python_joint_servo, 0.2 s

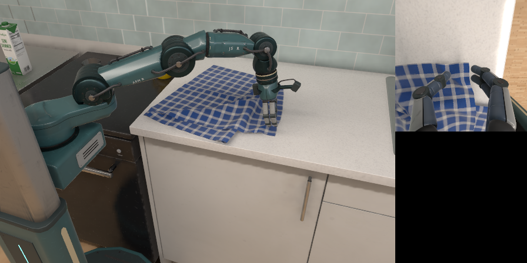R joints 39 22 66 31 -7 73 118, 387 -542 111, -2 -22 -97, -100 -4 3, 34, tips 0 -25 122, 10 23 123, -10 24 123. Torso joints 694. Camera -503 -665 699, 75 31 -58, 36 -93 -4
arm.servo_j([0.685, 0.382, 1.153, 0.535, -0.131, 1.267, 2.058])
arm.gripper.move(0.034)
arm.move_thumb(0.000, -0.025, 0.122)
arm.move_index(0.010, 0.023, 0.123)
arm.move_middle(-0.010, 0.024, 0.123)
torso.move(0.694)

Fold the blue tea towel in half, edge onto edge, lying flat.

arm.servo_j([0.678, 0.380, 1.169, 0.536, -0.139, 1.250, 2.070])
arm.move_thumb(0.000, -0.024, 0.123)
arm.move_index(0.010, 0.024, 0.123)
arm.move_middle(-0.010, 0.024, 0.124)
